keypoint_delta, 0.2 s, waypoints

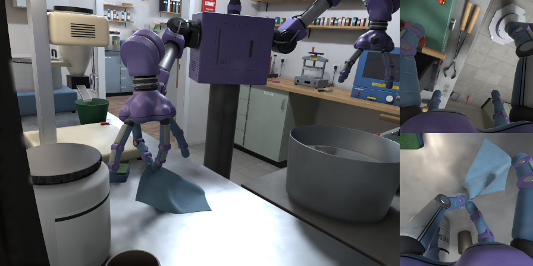R -95 309 685, 13 98 -13, 74 -18 -65, 0, tips 0 -9 179, 115 0 177, 0 10 179, -116 0 177. L 651 115 1170, 0 100 0, -96 0 -27, 195, tips 0 110 179, 110 0 179, 0 -110 179, -110 0 179. Camera 414, 2 31 95, 100 -7 0

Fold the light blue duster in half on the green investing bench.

R482514520501500504504500508t500509495i500500500m499486492r499500499 L500500500500500500500499500
